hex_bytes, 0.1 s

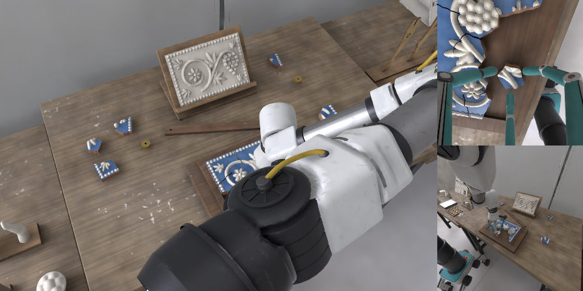R 129 937 476, 0 100 0, 14 0 -99, 51, tips 0 -32 200, 27 16 199, -28 16 199. Base. Camera 997, 0 84 55, 100 0 0

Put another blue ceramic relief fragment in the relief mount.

8028087D28007FE81CB788008198007F180080081C7F1800800800800
